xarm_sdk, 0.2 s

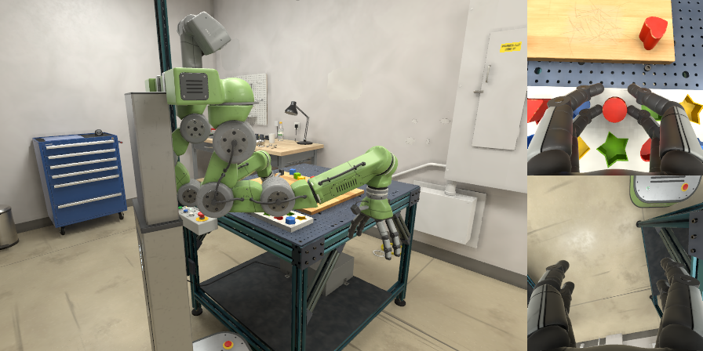R 451 -365 89, 0 0 -100, 0 100 0, 126, tips 18 -74 147, 18 74 147, -18 74 147, -18 -74 147. L 441 161 53, 49 13 -86, 26 -97 0, 33, tips 18 25 146, 18 -24 146, -18 -26 147, -18 26 147. Base. Camera -224 -949 523, 45 86 -25, 89 -46 -1
right.set_servo_cartesian([450.8, -364.9, 89.0, 180.0, -0.1, 180.0])
right.set_gripper_position(850)
right.move_thumb(18.4, -73.8, 146.7)
right.move_index(18.4, 73.7, 146.7)
right.move_middle(-18.4, 73.7, 146.7)
right.move_ring(-18.4, -73.7, 146.7)
left.set_servo_cartesian([441.0, 161.4, 52.6, 179.9, -30.2, 14.9])
left.set_gripper_position(220)
left.move_thumb(18.4, 24.9, 146.4)
left.move_index(18.4, -23.8, 146.1)
left.move_middle(-18.4, -26.4, 146.8)
left.move_ring(-18.4, 26.2, 146.8)
base.move(0.0, 0.0, 0.0)

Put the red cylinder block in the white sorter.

right.set_servo_cartesian([450.8, -364.8, 89.0, 180.0, 0.0, 180.0])
left.set_servo_cartesian([440.9, 161.2, 52.1, 179.9, -30.2, 14.9])
left.set_gripper_position(242)
left.move_thumb(18.4, 26.8, 146.7)
left.move_index(18.4, -26.9, 146.8)
left.move_middle(-18.4, -25.8, 146.9)
left.move_ring(-18.4, 26.8, 146.7)
base.move(0.0, -0.1, 0.0)
